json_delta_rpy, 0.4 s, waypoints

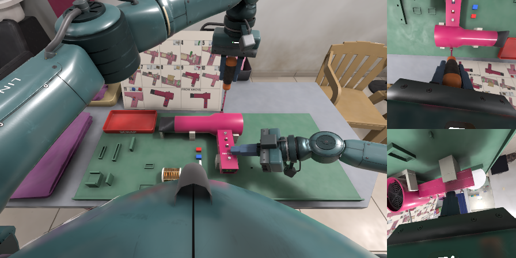R 354 -124 93, 24 86 -46, -96 27 0, 0. L 529 -104 228, 0 0 -100, 19 98 0, 29. Base. Head 0 52. Camera 104 0 510, 62 0 -78, 0 -100 0

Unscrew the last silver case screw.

{"right": {"position": {"x": -0.3, "y": -0.9, "z": -3.1}, "rotation": {"roll": -0.4, "pitch": 0.3, "yaw": 0.0}}, "left": {"position": {"x": -0.5, "y": 1.3, "z": -1.9}, "rotation": {"roll": -0.4, "pitch": 0.1, "yaw": 55.3}, "grip": 0.00}}
